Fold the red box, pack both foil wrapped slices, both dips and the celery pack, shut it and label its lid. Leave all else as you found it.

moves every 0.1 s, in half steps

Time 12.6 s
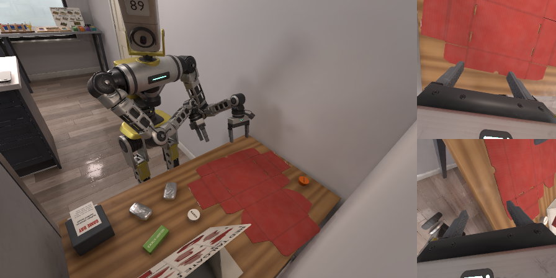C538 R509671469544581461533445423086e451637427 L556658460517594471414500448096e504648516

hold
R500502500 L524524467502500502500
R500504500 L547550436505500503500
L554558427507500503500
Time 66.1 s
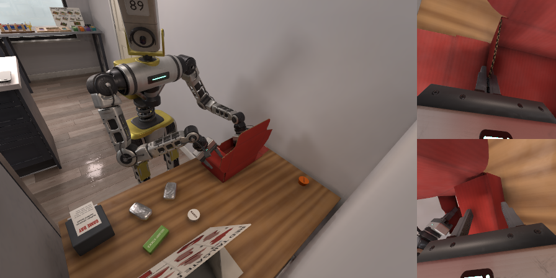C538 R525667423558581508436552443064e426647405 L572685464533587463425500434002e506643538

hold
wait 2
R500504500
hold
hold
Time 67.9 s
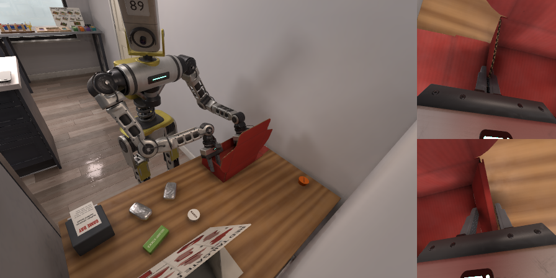C538 R526682424528588462425496434038e445640414 L572685464533587463425500434002e506643538

R507506484497500505488
R505498485
R499496492500500500474
R495496493
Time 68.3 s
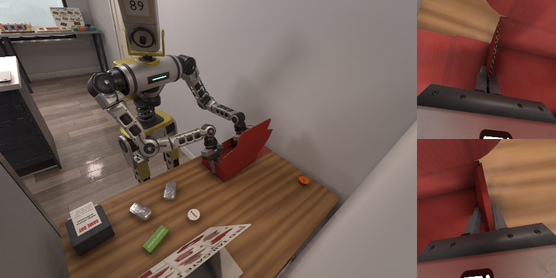C538 R526682422528588462426495433022e445640413 L572685464533587462425500434002e506643538

R495500493
hold
hold
R497502496497502505491
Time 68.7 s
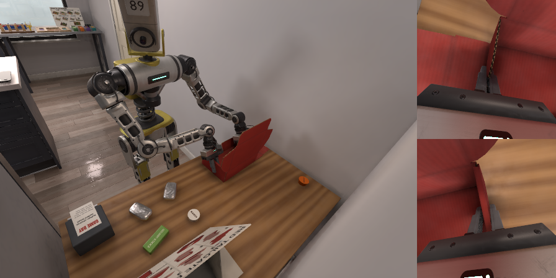C538 R526682421529588462426496433017e445640412 L572685464533587462425500434002e506643538

R497500496497502505491
R500502500495502505494
R502500500497502505495
R502500500497502505495
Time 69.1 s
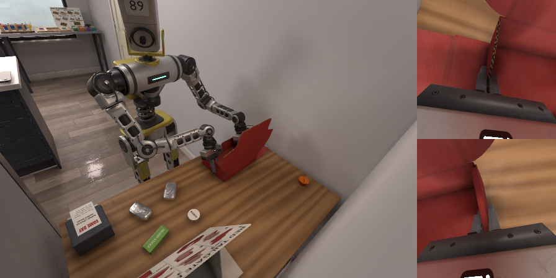C538 R525681421529588463426496433009e444640412 L572685464533587462425500434002e506643538

R502502500497502505495
R502502500497502505495
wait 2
R500508500496502499508
R500516498495502495500
R502520498
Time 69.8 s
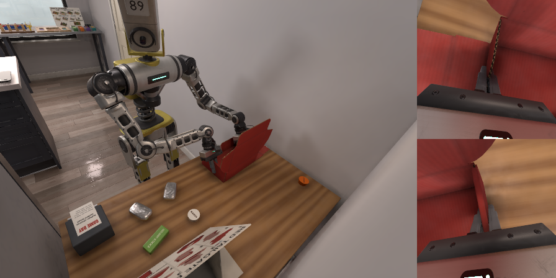C538 R525683421531587462426497433010e443641412 L572685464534587463425501434002e506643538

R500522500496502499508
R500526500
R500528500
R500528500498500502500
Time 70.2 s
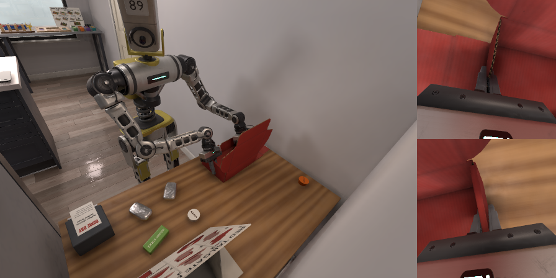C538 R525685421532587462425498433011e443641412 L572685464533587463425500434002e506643537

R500528500
hold
hold
R502518500497502496490 L496510499500502500529
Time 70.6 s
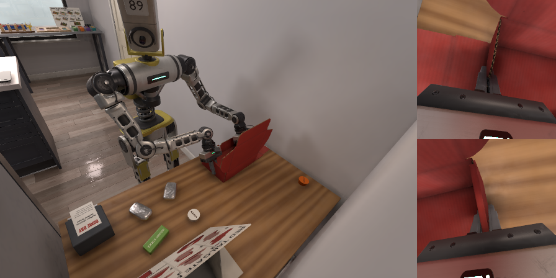C538 R525685421531588463426498433010e443641412 L572685464533587463425500434002e506643537

R504510501499502494500 L496502499
R504508501 L495464505500500502500
L496420513500500502500
L495400515502500502500
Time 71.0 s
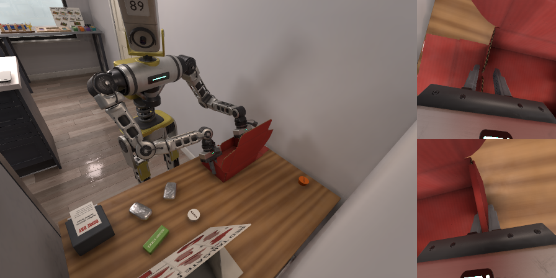C538 R526685421532588464425499433009e442642412 L571674466532587464425500434031e508642540

L494406513503498506489
L499438508498500513500
R497508496 L502472502491502520478
R473508474 L504488499488502525500e511498484
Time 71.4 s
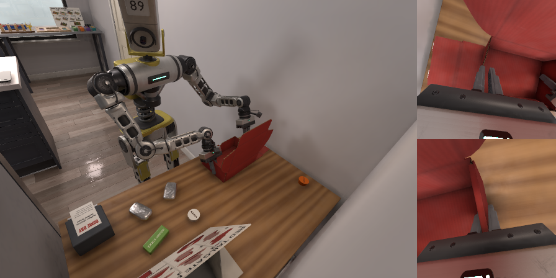C538 R525685421532588464425500434009e442642412 L570663467522589461425490434009e513638540

R443508447497500496500e438516448 L506494501488500525491e511498484
R431508433499500494500e419516436 L508502501490500522500
R431508433500500490500 L513514504490502522500
R429508436504500487500 L518526507491502518500
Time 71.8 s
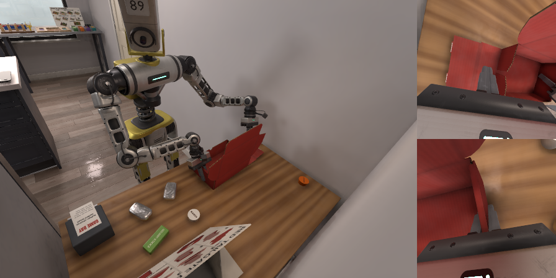C538 R510685407535588467425505434009e427645400 L573664468506588453428471437000e516638537

R429508434504500487500 L518532507492500514500
R429508434502500489500 L518534507494500509500
R433508437501498492500e410482454 L517536505494500509500
R456508461e442484470 L501544496492500512500
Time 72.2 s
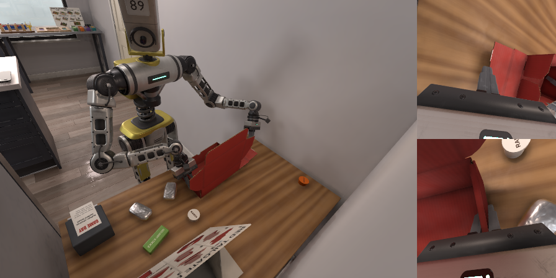C538 R496685395540587471425512435009e407643390 L576672469498586448431461439000e517638535

Re476494490 L483552483490500512500
R497508496 L474556478488500512500
L474550478488500512500
L476516480492500510500
